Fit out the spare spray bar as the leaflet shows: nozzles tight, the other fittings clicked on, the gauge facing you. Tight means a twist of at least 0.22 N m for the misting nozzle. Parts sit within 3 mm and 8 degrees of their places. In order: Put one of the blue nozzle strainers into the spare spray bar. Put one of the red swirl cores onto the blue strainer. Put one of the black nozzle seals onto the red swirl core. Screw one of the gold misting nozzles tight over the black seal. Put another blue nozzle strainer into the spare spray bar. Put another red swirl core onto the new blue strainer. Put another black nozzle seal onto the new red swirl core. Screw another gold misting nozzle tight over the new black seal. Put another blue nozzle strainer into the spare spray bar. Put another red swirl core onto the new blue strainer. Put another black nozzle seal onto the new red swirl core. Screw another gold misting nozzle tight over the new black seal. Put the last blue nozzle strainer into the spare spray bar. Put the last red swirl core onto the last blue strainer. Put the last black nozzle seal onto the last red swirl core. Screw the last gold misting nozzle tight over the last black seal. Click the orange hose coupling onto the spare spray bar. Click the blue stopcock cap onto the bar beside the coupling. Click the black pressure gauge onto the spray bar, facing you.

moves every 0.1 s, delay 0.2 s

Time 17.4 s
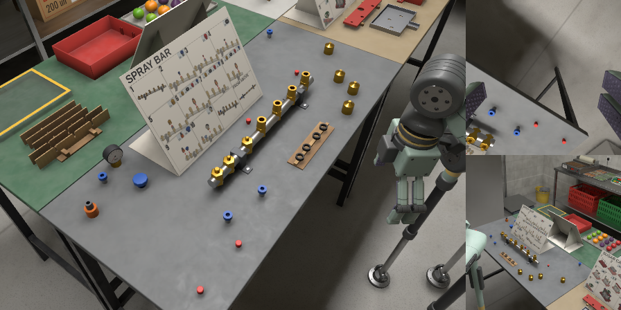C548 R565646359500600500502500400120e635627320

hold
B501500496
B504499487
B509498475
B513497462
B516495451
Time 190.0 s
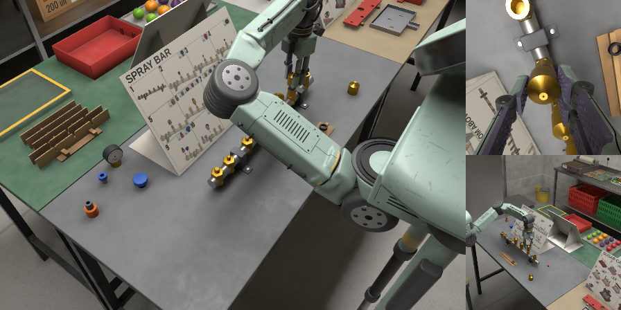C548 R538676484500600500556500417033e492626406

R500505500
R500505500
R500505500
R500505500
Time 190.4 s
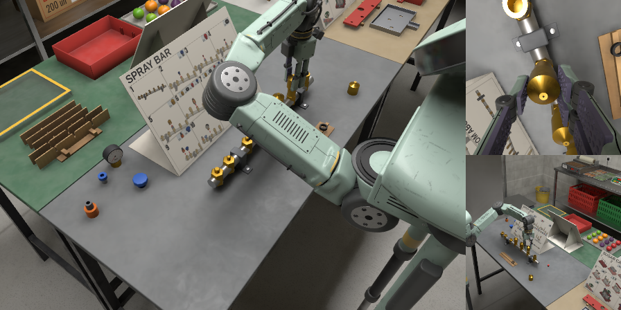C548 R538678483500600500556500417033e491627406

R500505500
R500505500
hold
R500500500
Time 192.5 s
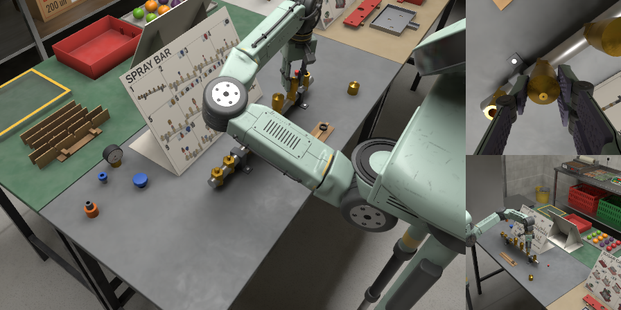C548 R538680484500600500401500489032e489639411

R501497499500554500500e500496498
R501497499500554500500e500495498
R501497499500552500500
R500497499500552500500e500498499
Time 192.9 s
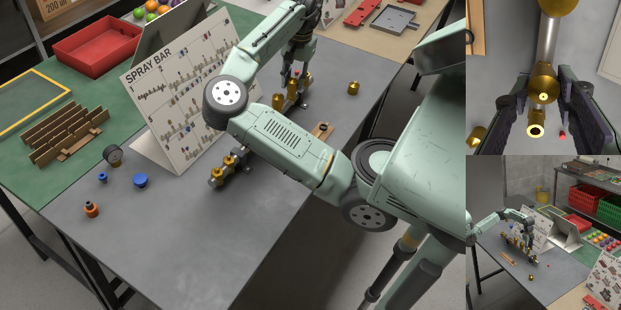C548 R539680484500600500422500563032e489638411

R500497498500552500500e500495497
R500497498500553500500e499503500
R500497499500554500500e500498499
R500497499500553500500e500498499
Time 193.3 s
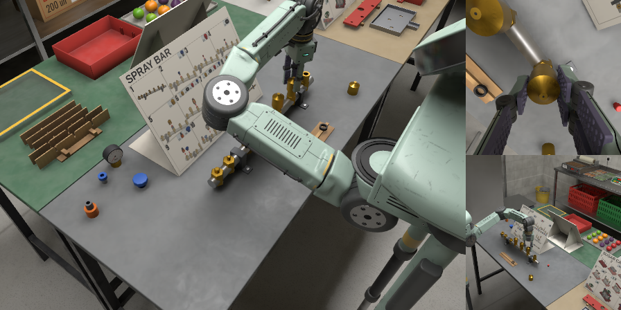C548 R539680484500600500488500599032e489639411

R499497499500552500500e499504501
R499497499500552500500e499498497
R499497499501553500500e500496498
R499498499501552500500e499500499
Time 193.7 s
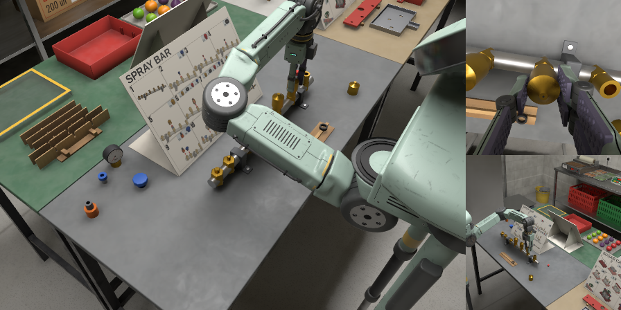C548 R539680483500600500562500578032e489639411

R499498500501553500500e500496498
R499498500501553500500e500499499
R499498500501553500500
R499498500501552500500e498513504
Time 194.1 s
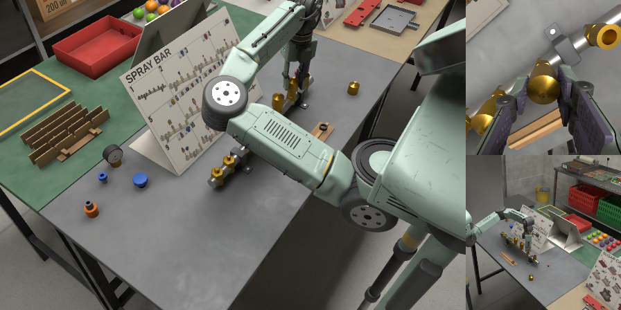C548 R539680483500600500599500512032e489638410

R499498500501549500514
R500498500500532500511
hold
hold
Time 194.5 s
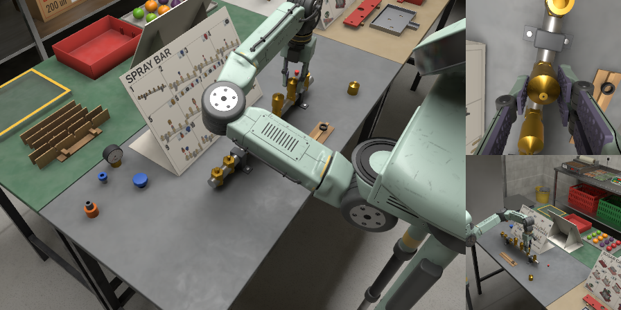C548 R538679483500600500586500450037e488643412

R500501500501496500500e499497497
R500500501500477500500e500492496
R500500501500456500500
R500500500500447500500e501486495
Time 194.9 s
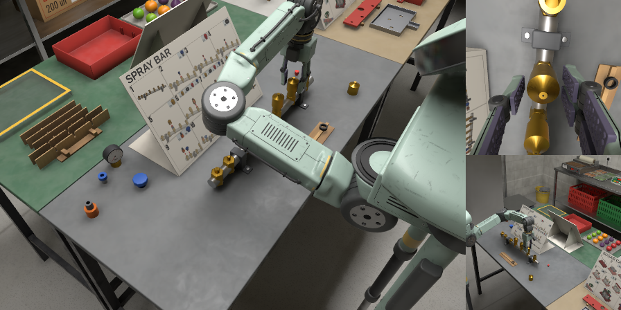C548 R538679484500600500592500461044e488642412

R500500499500445499500
R500500499500443499500e502483493
R501500500500444500500
R500499500500443500500e504482495
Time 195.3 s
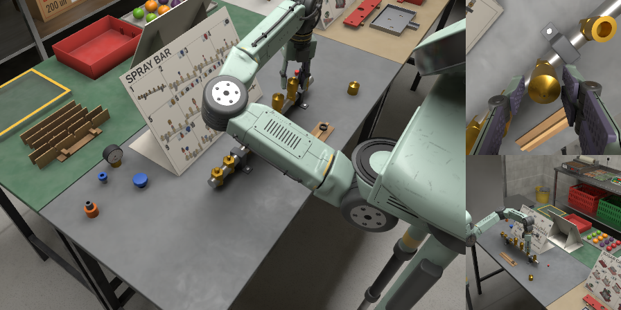C548 R538680483501600500592499539044e489636409

R500499500500445500500
R500500500500444499500
R501500501500444499500e501495499
R500500500500444500500e501497500
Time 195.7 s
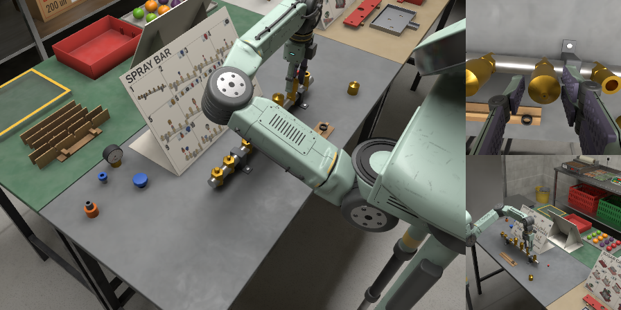C548 R539680483500600500533499594044e490630407

R500500500500445500500e499502501
R500500500500444500500
R500500500500445499500e500502502
R500499501500445500500
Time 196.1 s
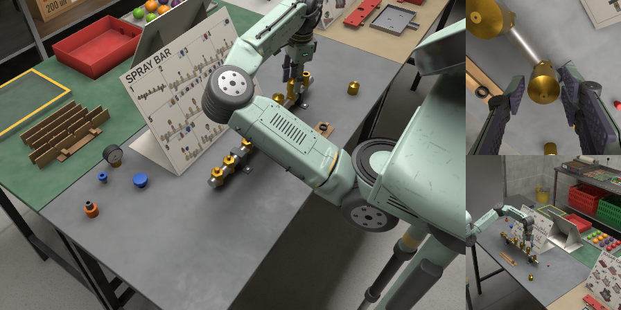C548 R539680484500600501452499588044e491629407

R500500501499444500500e500501502
R500500500500443500500e500501501
R500500500500445499500
R499500500500445499500e499501500
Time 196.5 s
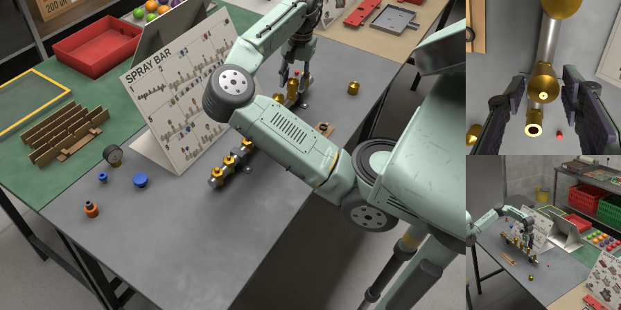C548 R539680484500600500403500524044e491630408

R499500500500444500500
R500500500500444500500e499502501
R500499500500444500500
R500500500500443499500e500501500
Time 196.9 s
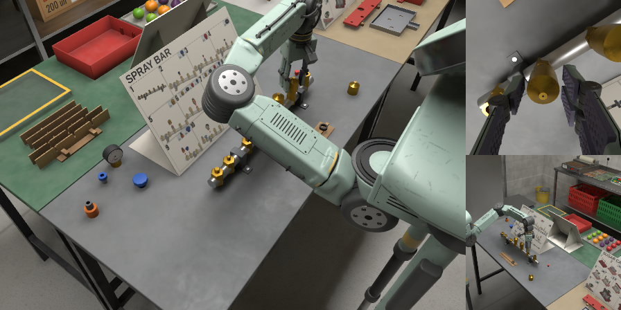C548 R538679484500600500416500446044e491629407

R500500500500444500500e499501500
R500501500500445500500e499503501
R500500500500444500500e499502500
R500500500500444499500
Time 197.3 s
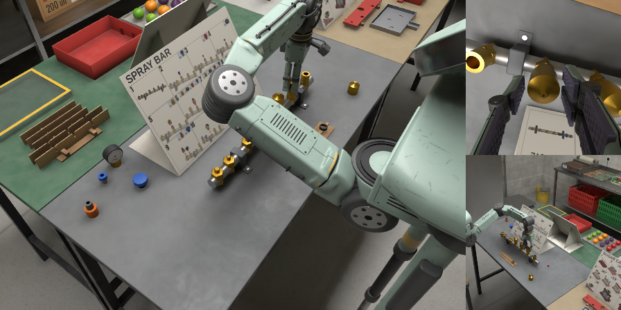C548 R538679484500600501484501401044e491629408

R499500500500447499500
R499500500500468500500
hold
R500500500500498500500
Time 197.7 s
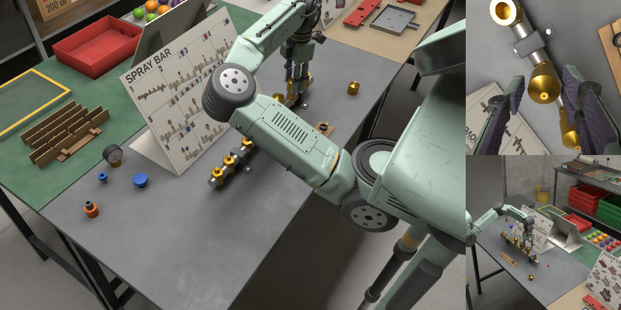C548 R538680484500600501551500414044e491627407

R500500500500500500487
hold
hold
hold
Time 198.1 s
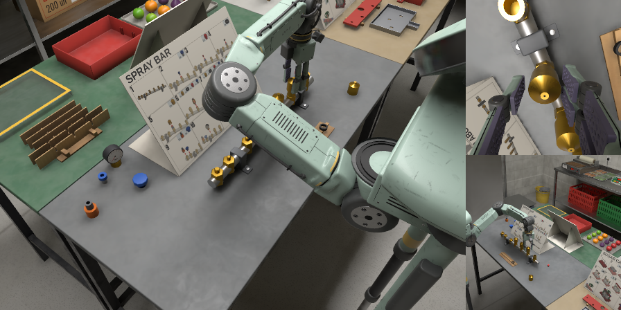C548 R538680484500600501552500415039e491627407

R500500501
hold
R500500501500500500497
Re501496499
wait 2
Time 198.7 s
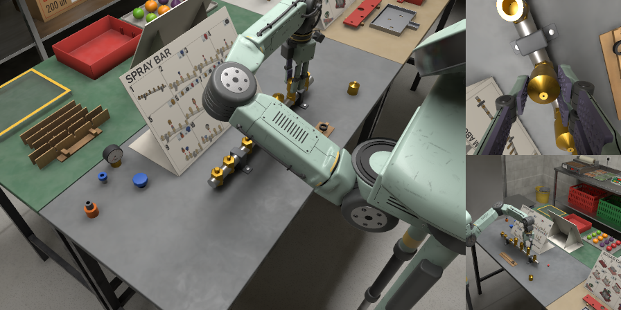C548 R538680484500600500552500415033e492626406

hold
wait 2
R500500501500523500500
R500500501500546500500
R500500500500555500500e495517505
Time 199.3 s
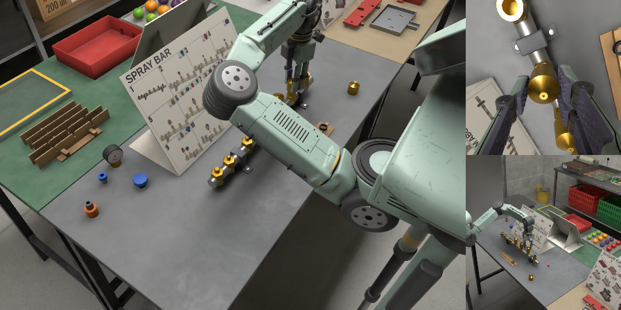C548 R538680484500600500549500413033e491627407

R500500500500556500500
R500500500500557500500e496516505
R500501500500557500500
R500500500500556500500e497515505
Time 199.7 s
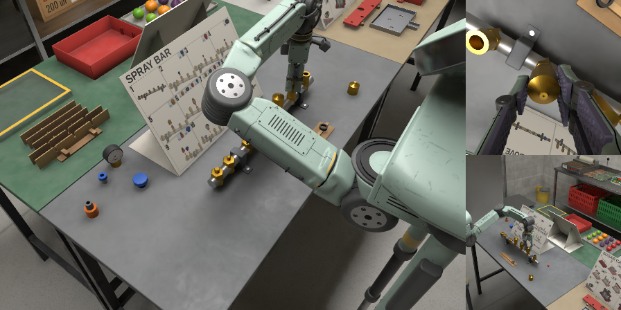C548 R538680484500600500471500404033e489635409

R500500500500556500500e498510503
R500500500500556500500e500499499
R500500500500556500500e500500500
R500500500500555500500e499499499
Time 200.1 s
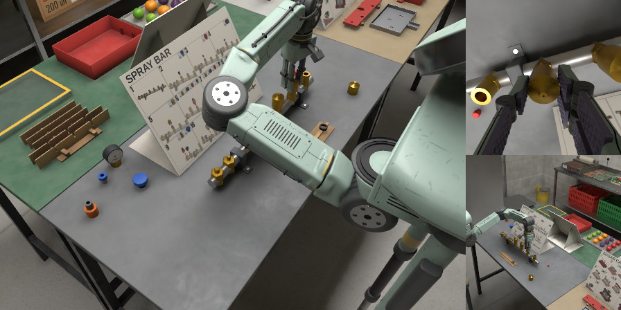C548 R538680484500600500410500457033e489638411

R500500500500556500500e500497499
R500500500500556500500
R500500500500557500500e500498499
R499500500500555500500e500496498
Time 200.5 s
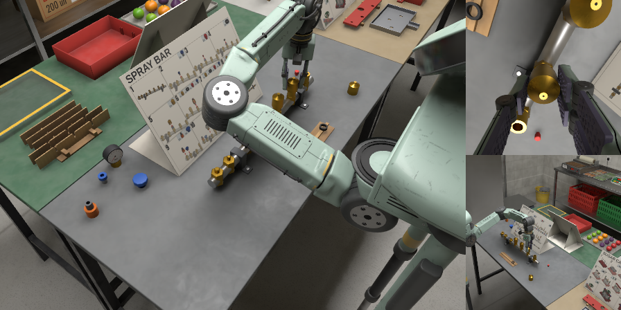C548 R539680484500600500407500537033e489639411

R499500500501556500500e499503500
R498500500501555500500e499499499
R499501500501556501500e500498499
R499500500501555501500e500501501
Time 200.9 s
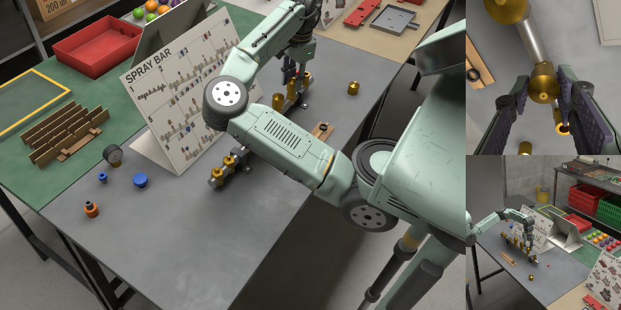C548 R539680484501600500465500594033e489639410

R499500501500556501500e501497500
R499500501500556500500e500500500
R499500501500556500500e500498499
R499500501501555500500e500497499
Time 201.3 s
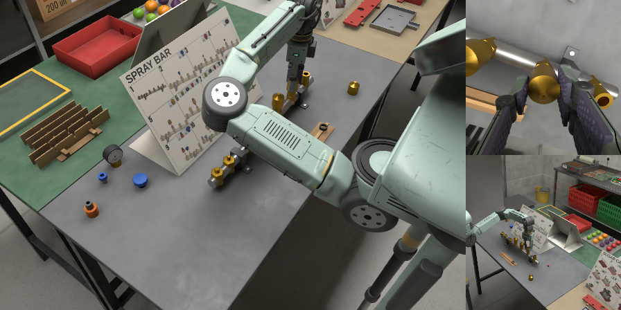C548 R539680484500600500545500589033e489639411

R499500502501556500500e499503501
R499500502501557500500e500502501
R499500501501557500500e500498499
R499500501501555500500e499502500
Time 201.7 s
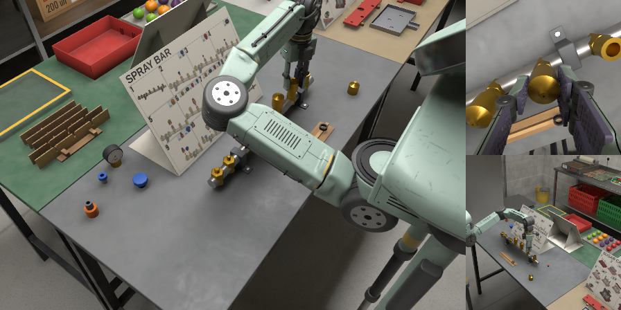C548 R538680484501600500596500527033e489639411

R500500501501552500510
R500500501501533500500
R500500500
hold
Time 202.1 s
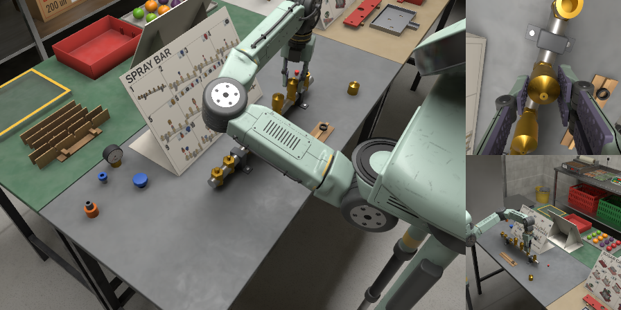C548 R538680484501600500588500453035e488642412

R500500500500496500500
R500500500500477500500e501491497
R500501500500457500500
R500500500500446500500e502485495
